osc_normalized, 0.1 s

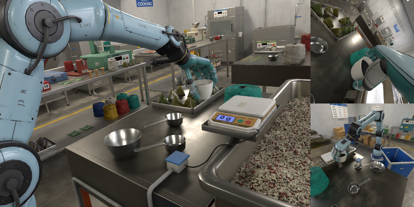R 750 538 207, 29 -9 -95, 61 79 11, 70, tips 18 9 148, 25 96 150, 5 98 149, -15 93 145, -33 94 130. Camera 532 -310 474, 4 94 -33, 99 -8 -12

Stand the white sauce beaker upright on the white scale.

[0.067, -0.051, 0.053, 0.000, 0.000, 0.000, 0.03, 0.000, 0.000, 0.000, 0.000, 0.000, 0.000, 0.000, 0.000, 0.000, 0.000, 0.000, 0.000, 0.000, 0.000, 0.000]
